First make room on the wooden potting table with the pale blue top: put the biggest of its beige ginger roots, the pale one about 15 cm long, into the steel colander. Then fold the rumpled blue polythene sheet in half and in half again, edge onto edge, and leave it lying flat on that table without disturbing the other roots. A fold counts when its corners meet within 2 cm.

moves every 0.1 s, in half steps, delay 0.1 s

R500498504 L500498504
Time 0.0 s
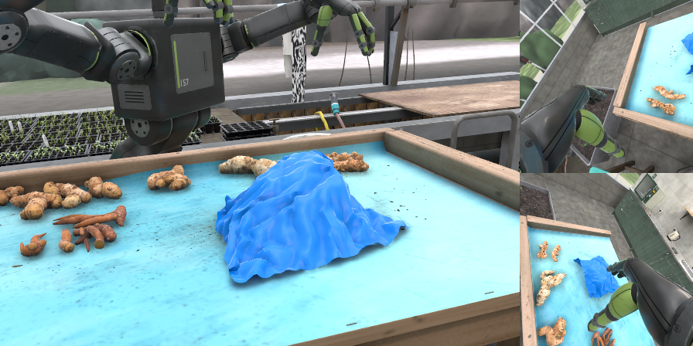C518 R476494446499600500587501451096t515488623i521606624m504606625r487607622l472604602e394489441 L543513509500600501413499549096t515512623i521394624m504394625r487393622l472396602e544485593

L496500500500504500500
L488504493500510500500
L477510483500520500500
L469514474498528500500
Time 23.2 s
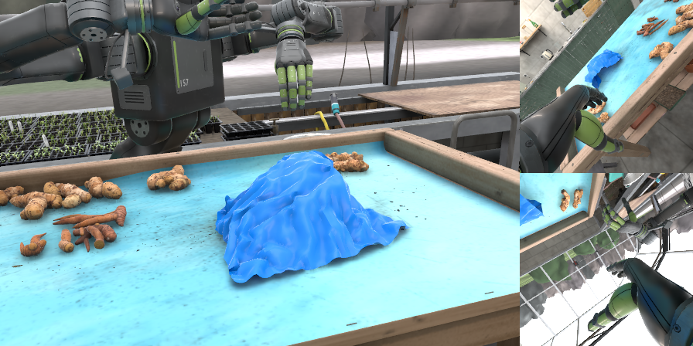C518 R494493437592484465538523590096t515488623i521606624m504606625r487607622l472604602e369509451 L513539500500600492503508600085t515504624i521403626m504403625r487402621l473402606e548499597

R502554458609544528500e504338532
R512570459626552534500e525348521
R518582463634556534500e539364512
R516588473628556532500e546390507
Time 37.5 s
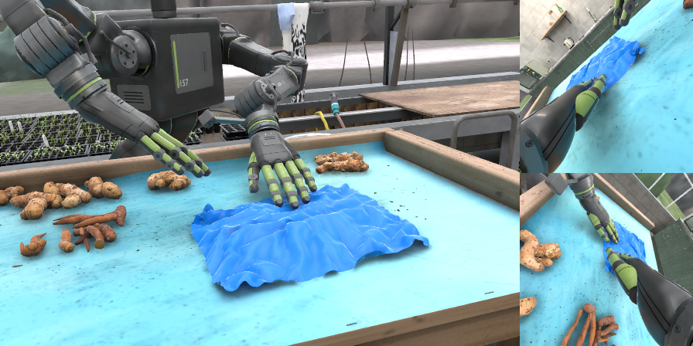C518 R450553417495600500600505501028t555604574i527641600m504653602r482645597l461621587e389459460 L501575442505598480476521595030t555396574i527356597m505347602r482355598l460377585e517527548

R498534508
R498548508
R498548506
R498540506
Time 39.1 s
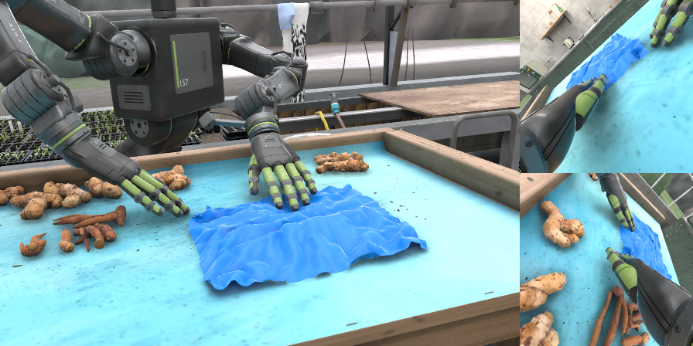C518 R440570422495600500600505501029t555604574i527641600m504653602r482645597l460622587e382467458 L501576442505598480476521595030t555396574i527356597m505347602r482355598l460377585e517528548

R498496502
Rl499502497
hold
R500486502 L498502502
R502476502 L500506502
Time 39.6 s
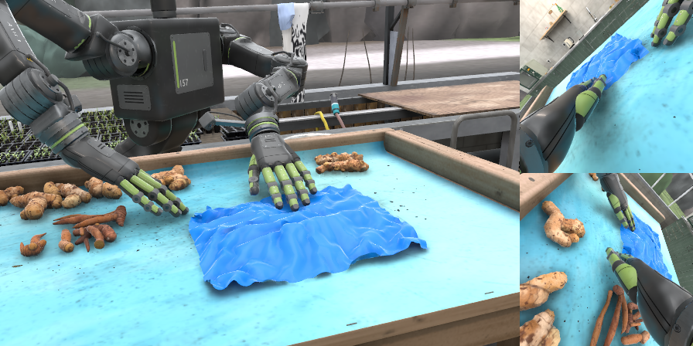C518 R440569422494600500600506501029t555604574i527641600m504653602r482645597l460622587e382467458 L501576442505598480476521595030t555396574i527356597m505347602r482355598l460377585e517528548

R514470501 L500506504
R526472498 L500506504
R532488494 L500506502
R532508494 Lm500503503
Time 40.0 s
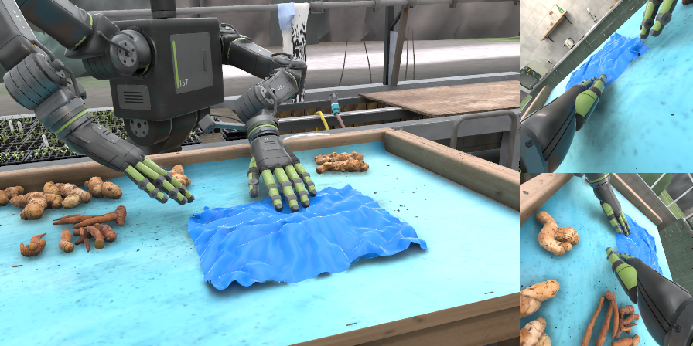C518 R444564421494600500600506501029t555604574i527641600m504653602r482645597l460622587e384464459 L501578442505598479476522595031t555396574i527356596m504345600r482355597l460377585e517529549

R520524497 Li500501500
R506528500 Lm500503504
R496526502 L500502504
R488518499 Lm500504505
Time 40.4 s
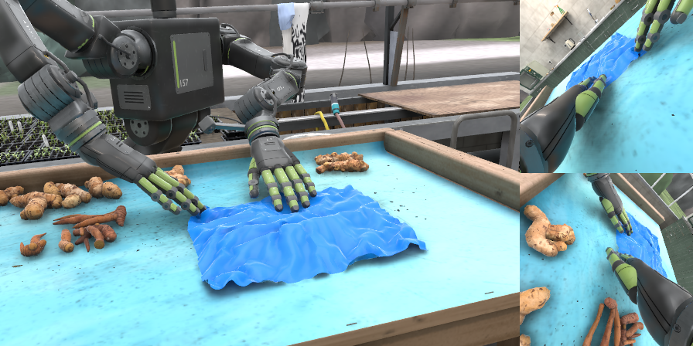C518 R447569420494600500600506501029t555604574i527641600m504653602r482645597l460622587e387467455 L501578442505597478476522594031t555396574i527356596m505345600r482355597l460377585e517529549

R480510499
R474504498
R470500498i500502497m500497504r500499501
R470500498i500502497m500496505 Lm499505505
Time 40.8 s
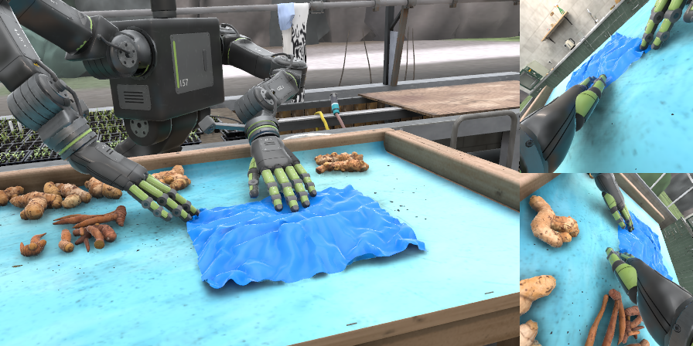C518 R443571419496600500600504501030t555604574i527642599m504656598r482645597l460622587e384470455 L501578442505597478476522594031t555396574i527356596m505345600r482355597l460377585e517529549

R474500498i500502496m500495506 Lm499505506r500501501
R478500499m500495506 Li500500501m499506506
R484500499i500503495m500494507
Ri500502496 L500502504504498500500m499506507r500501501
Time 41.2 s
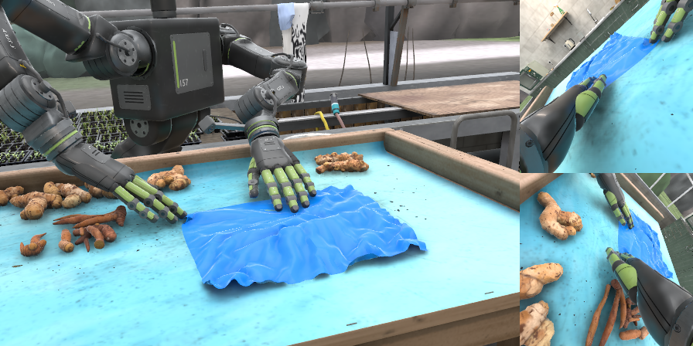C518 R439571418496600500600504501030t555604574i526642599m505656599r482645597l460622587e381470456 L501578442505597478476522594031t555396574i527356596m504345600r482355597l460377585e517529549

Ri500501499m500493508
R496500502500502502500m499493508l500502498 Lm499506507
Rm499492509 Lm500507507
Ri500501498
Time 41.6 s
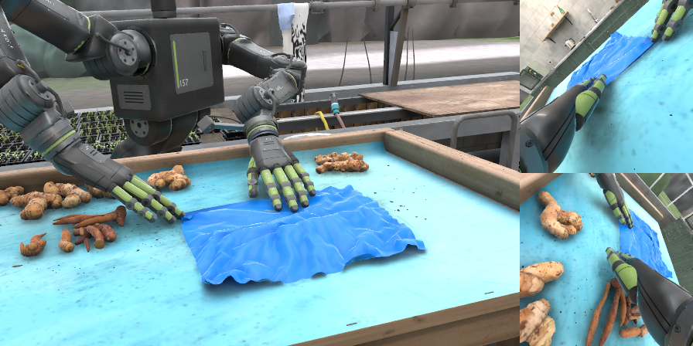C518 R438571418496600500600504501030t555604574i526642599m505655600r482645597l460623586e381470456 L501578442506597478476522594031t555396574i527356597m504345601r482355598l460377585e517529548

Rm499492509l500501498 Lm500507507
Rm499492509 Lm499507508
Ri500500499m499492509l500499500
Rl500499501
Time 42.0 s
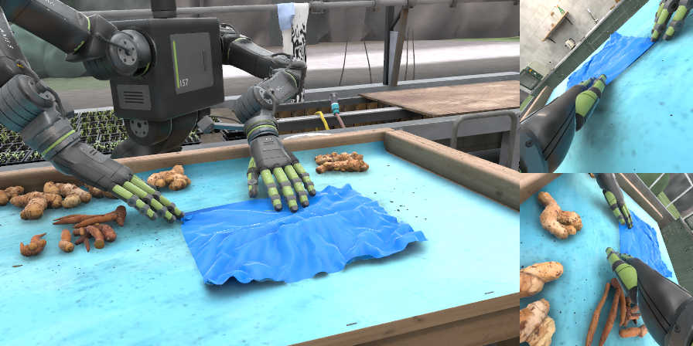C518 R438571418496600500600504501029t555604574i526641601m505655601r482645597l460624584e381470457 L501578442506597478476523594030t555396574i527356597m505346601r482356598l460377585e517529548

Ri500501499
Ri501504495m499493508 Lm499508508
R496502502i501504494
Ri501503496m499493507 Lr500499500
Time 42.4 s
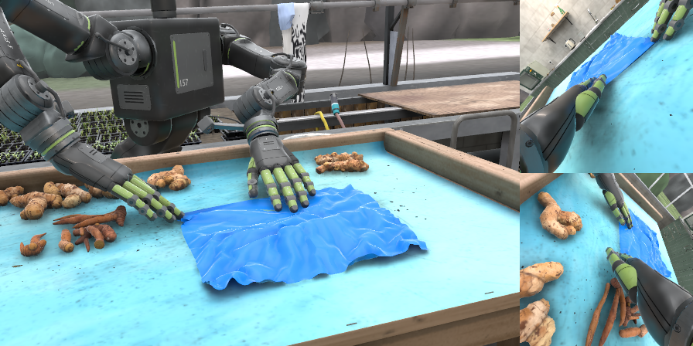C518 R438571418496600500600504501029t555604574i526641600m505655601r482645597l460623585e381470457 L501578442506597478476523594030t555396574i527356597m505346601r482356598l460377585e517529548

Lm499508509
Lm499508509
Rm499491508 Lr500500499
Rm499491509 Lm499509509r500499499
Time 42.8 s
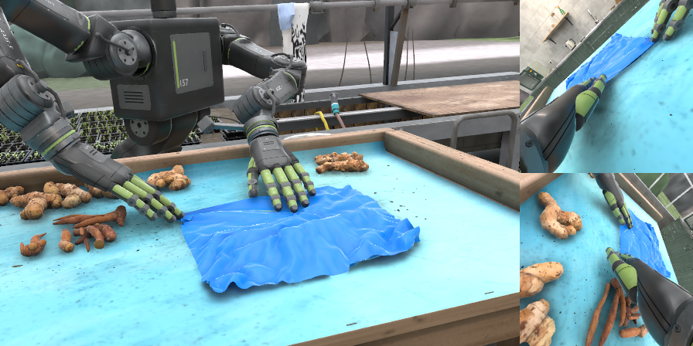C518 R438571418496600500600504501029t555604574i527641600m504654601r482645597l460623585e381470457 L501578442506597478476523594030t555396574i527356597m505346601r482355597l460377585e517529548

Lm499508508r500501500
Rm499490509 Lr500501501
Lm499509509
Rm499490510
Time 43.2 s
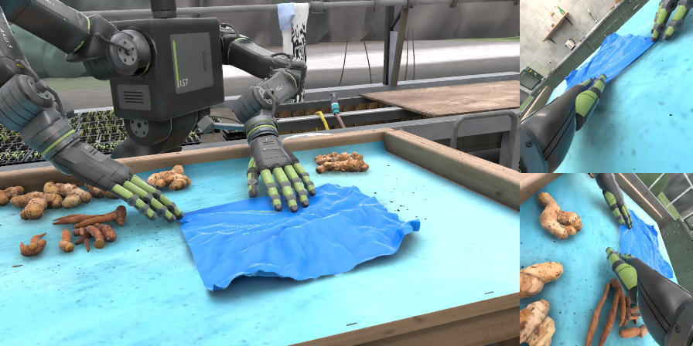C518 R438571418497600500600503501028t555604574i527641600m504653602r482645597l460623585e381470457 L501578442506597478476523594030t555396574i527356597m505346601r482355597l460377585e517529548

Lm498509510
hold
hold
Lm498510510
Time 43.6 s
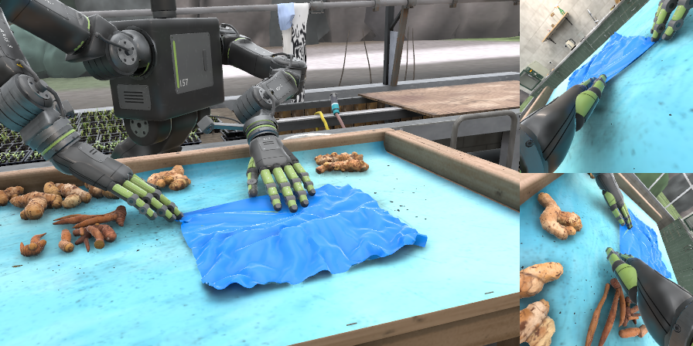C518 R438571418497600500600503501028t555604574i527641600m504653602r482645597l460623585e380470457 L501577442506597478476523594030t555396574i527356597m505346601r482355597l460377585e517529548

Lm498508508
Lm498510509
hold
Rm500491510
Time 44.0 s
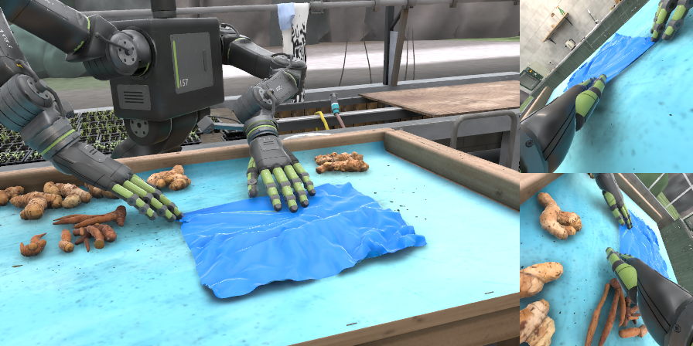C518 R438571418497600500600503501028t555604574i527641600m504653602r482645597l460623585e380470457 L501578442506597478476523594030t555396574i527356597m505346601r482355597l460377585e517529548

Lm498510510
Rm500491509 Lm498511511
Rm499492508
Lm498510510
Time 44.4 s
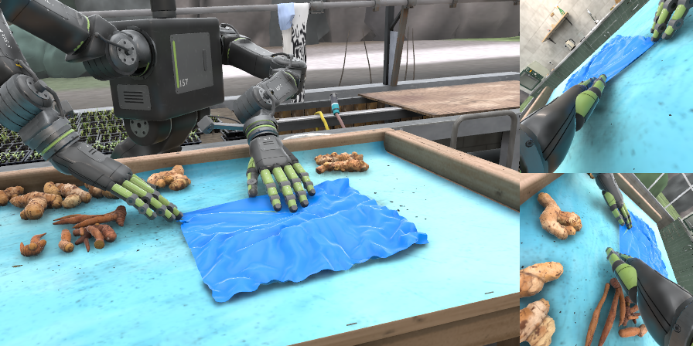C518 R438571418497600500600503501028t555604574i527641600m504653603r482645597l460623585e380470457 L500577442506597478476523594030t555396574i527356597m504347602r482355597l460377585e517529548

Lm498510511
Lm498510510
hold
hold
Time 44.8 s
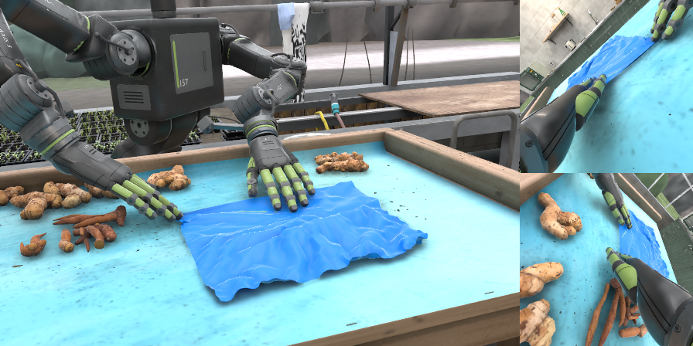C518 R438571418497600500600503501028t555604574i527641600m504653603r482645597l460623585e380470457 L500577442506597478476523594030t555396574i527356597m504347602r482355597l460377585e517529549

Rm500493507
hold
hold
hold
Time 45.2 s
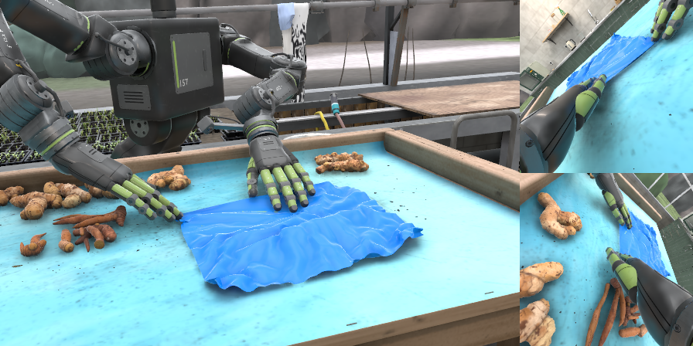C518 R438571418497600500600503501028t555604574i527641600m504653602r482645597l460623585e380470457 L501577442506597478476523594030t555396574i527356597m504347602r482355597l460377585e517529549

Lm498510511
hold
hold
Rm500493507
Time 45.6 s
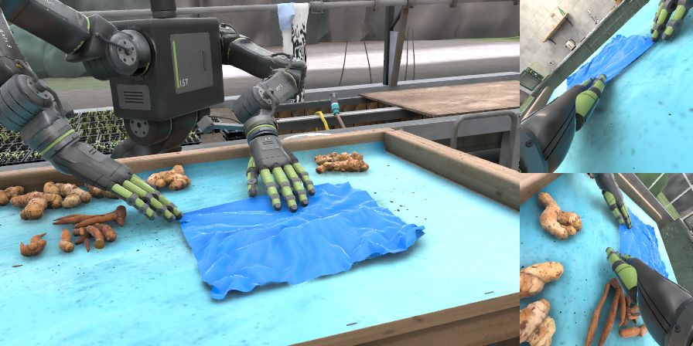C518 R438571418497600500600503501028t555604574i527641600m504653602r482645597l460623585e380470457 L500577442506597478476523594030t555396574i527356597m504346602r482355597l460377585e517529549

Re494508498 Lm498511511
Re482518501
R496502502e476524501
Re478524501
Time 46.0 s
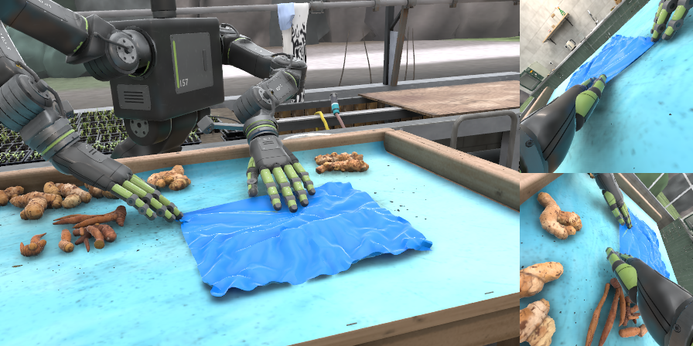C518 R438571418497600500600503501029t555604574i527641600m504653602r482645597l460623585e378472457 L501577442506597478476523594030t555396574i527356597m504347602r482355597l460377585e517529549

Rm500493507e478524501 Lm498511510
R496502502e478528503
Re478528503 Lm498510509
R494502502e478530503
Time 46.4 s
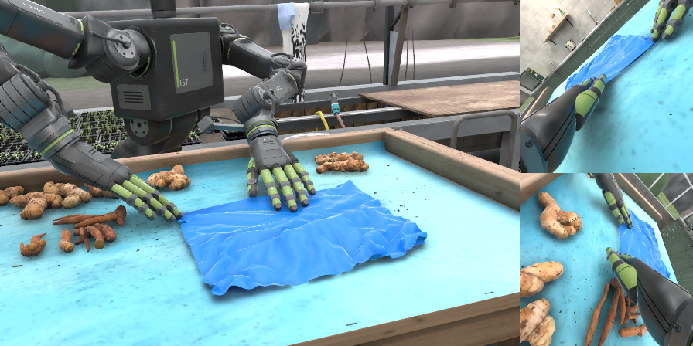C518 R439571418497600500600503501028t555604574i527641600m505653602r482645597l460623585e372478458 L501578442506597477476524594030t555396574i527356597m504347602r482355597l460377585e517529549

Re480532501
R496496502500502504500
R496486502e492504506
R498468502
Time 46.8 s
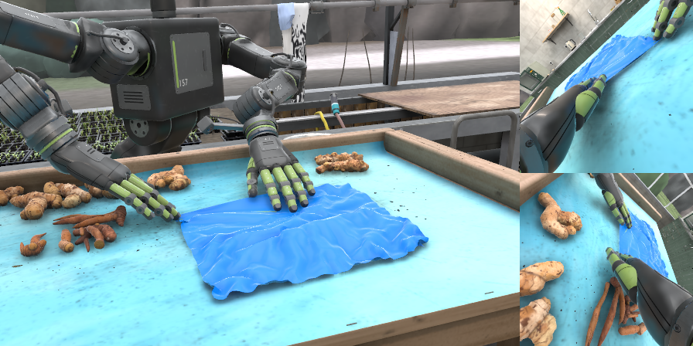C518 R438570418496600500600504501028t555604574i527641600m505651604r482645597l460623585e368483459 L500577442506597478476523594030t555396574i527356597m504347602r482355597l460377585e517529549

R502450500m499499501
R524454493500506498500m500505495 Lm498511511
R557478483498514492500m500506494
R584498473499520488500
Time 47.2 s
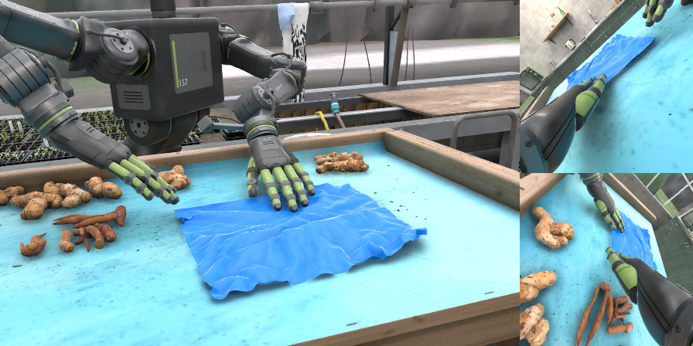C518 R441562417497600500600503498027t555604574i527641600m504650605r482645597l460623585e367480460 L501577442506597478476523594030t555396574i527356597m504347602r482355597l460377585e517529549

R598506468497524486500m500502498
R602508466497526484500e541536454 Lm499510510
R604508466497526482500e543542454
R588512471497522484500e538540462
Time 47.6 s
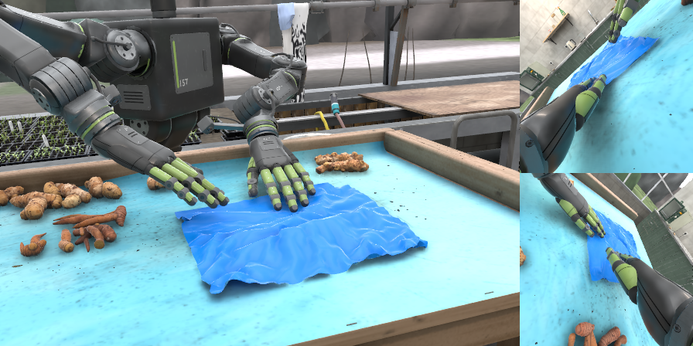C518 R462564410507600499598493480029t555604574i527641600m504653602r482645597l460623585e376485452 L501577442506597477476523594030t555396574i527356597m504347602r482355597l460377585e517529549

R563526480497514490500
R537536486496508494500i500500499
R515544491
R501540488i500500499
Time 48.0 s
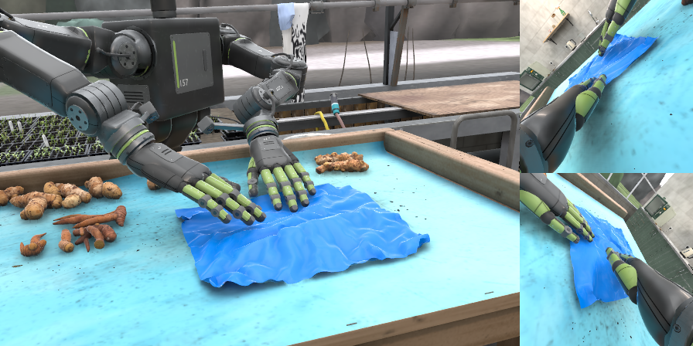C518 R474570406513599497595487470028t555604574i527640601m504653602r482645597l460623585e383493445 L501577442506597477476524594030t555396574i527356597m505347602r482355597l460377585e517529549

R493528478i500504495
R490514461
R487504449i500505494
R485500443500502500500i500504495
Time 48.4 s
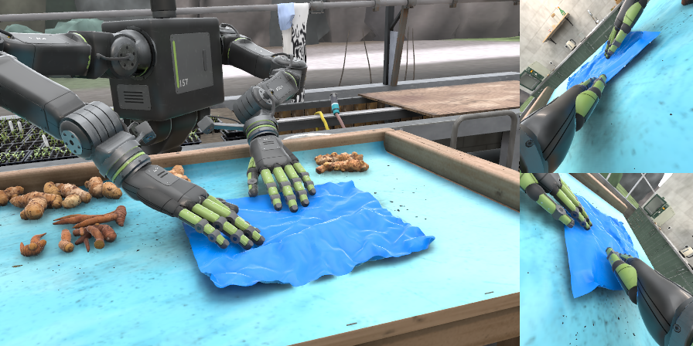C518 R472575400513599496595486471029t555604574i527641600m504653602r482645597l460623585e383503444 L501577442506597478476523594030t555396574i527356597m505347602r482355597l460377585e517529549

R483498441i500504495 Lm498509510
R481498441i500500499
R483498443i500500499
R483498445i500500499 Lm499511510
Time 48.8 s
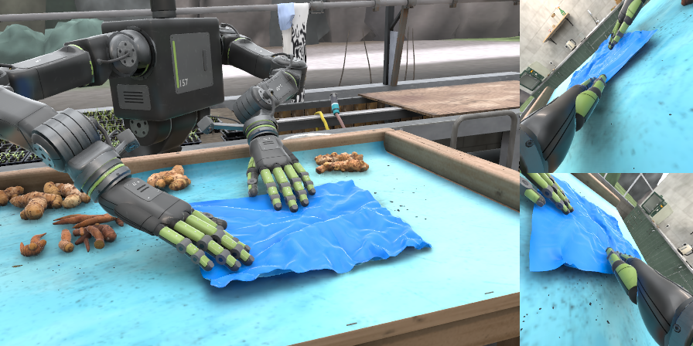C518 R469575387514599497595486470029t555604574i526641600m504654602r482645597l460623585e384520443 L501577442506597477476523594030t555396574i527356597m504346602r482355597l460377585e517529549

R483500443498502502500i500500499 Lm499512511
R485492449i500501498 Lm499510510
R488478461500502500500i499504494 Lm498510509
R493458478i499505493
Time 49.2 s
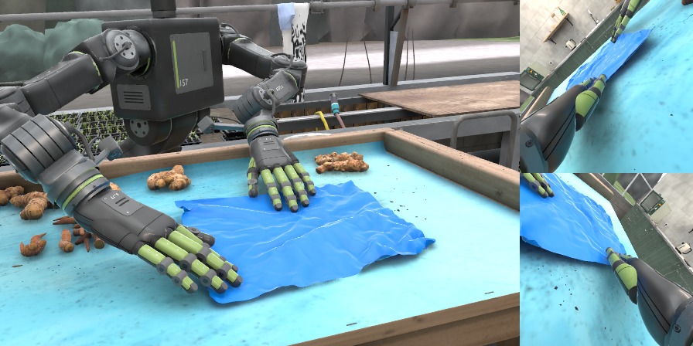C518 R467575375513599496595486471028t555604574i527639602m504653602r482645597l460623585e391529442 L501577442506597478476523594030t555396574i527356597m504346602r482355597l460377585e517529549

R502442498i500504495 L502504504
R521448525496498498500i500500499 Lm499510511
R545478557494496492500 Lm499510510
R563502580497494488500i500500499 Lm499510511
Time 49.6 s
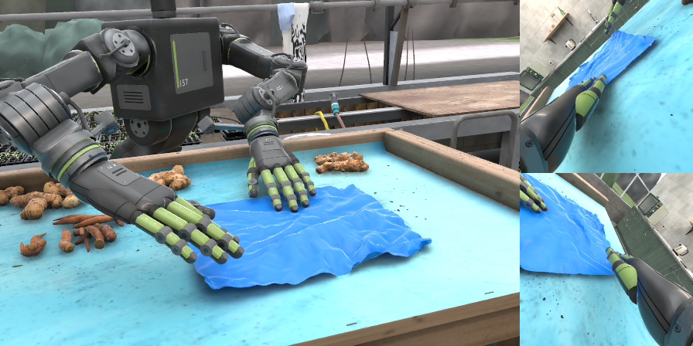C518 R470565376515599495594484471028t555604574i526640601m504653602r482645597l460623585e392526441 L501578442506597478476523594030t555396574i527356597m504346601r482355597l460377585e517529549

R569512588497494486500i501504495
R569510586497494484500 Lm498511511
R565510584497494486500 Lm498510510
R552520567497494488500i500503496
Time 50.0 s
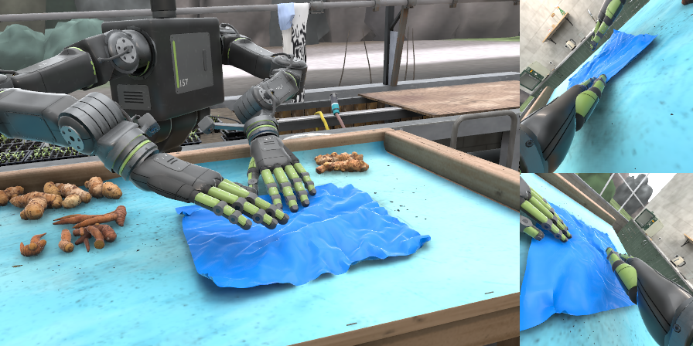C518 R484568395526596494593474475028t555604574i527641601m504653602r482645597l460623585e386523443 L501577442506597478476523594030t555396574i527356597m505346602r482355597l460377585e517529549

R534536538 Lm498510510
R519546515
R510546505500500498500
R512536495 Lm498511510
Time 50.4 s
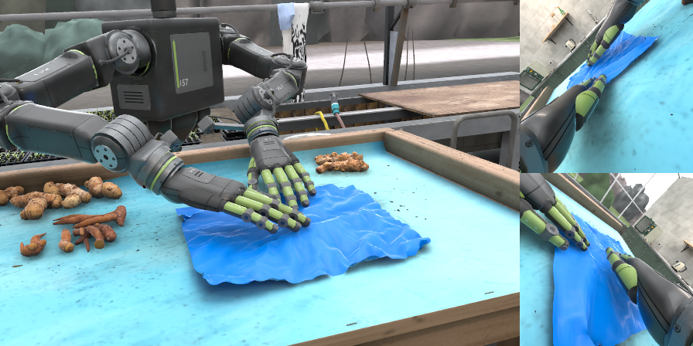C518 R491576402530595493593470478029t555604574i526641600m504653602r482645597l460623585e387528444 L501577442506597478476523594030t555396574i527356597m504346602r482355597l460377585e517529549

R527522484
R541508476
R548504475i500502497e564550498 Lm498511511
R550502473i500502497 Lm498511511
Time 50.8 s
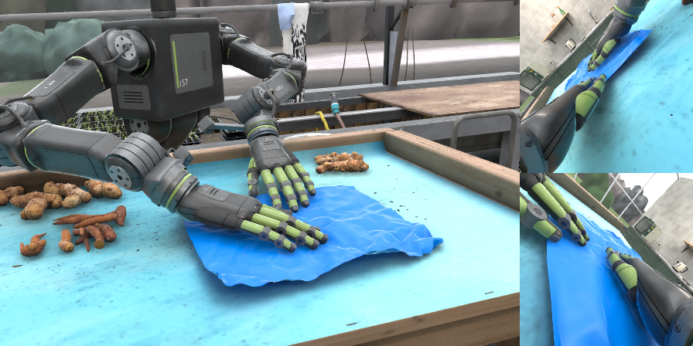C518 R497580398531595493592468478029t555604574i527642599m504653602r482645597l460623585e394537444 L501578442506597478476523594030t555396574i527356597m504347601r482355597l460377585e517529549

R550502473500502502500i499502496
R550502471i499503495 Lm499511511
R552502469i496501498
R550498473i498501496
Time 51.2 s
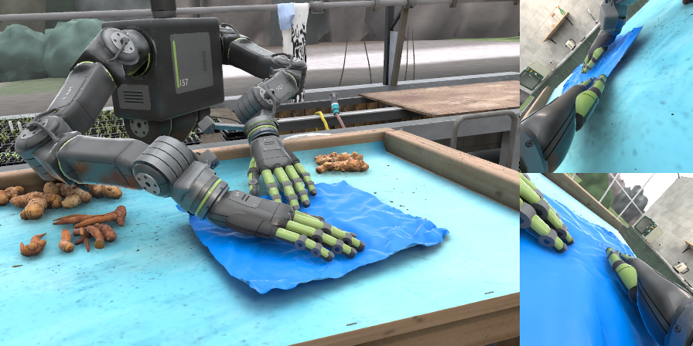C518 R509580392531595493592468478030t555604574i527643597m504654601r482645597l460623585e409543443 L501578442506597478476523594030t555396574i527356597m503346601r482355597l460377585e517529549

R545490477i499501496m500499501 Lm500512512
R533474482
R519452491500502500500i501500501m500499501
R506446496i501499503
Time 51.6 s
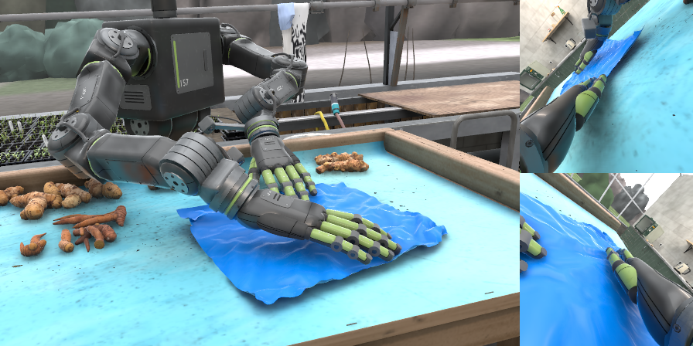C518 R518577388530595493593469478030t555604574i526644594m504653602r482645597l460623585e422543443 L501578442506597478476523594030t555396574i527356597m504346601r482355597l460377585e517529549

R500454502i501498504 Lm500512512
R498472504i500500501
hold
R500496502
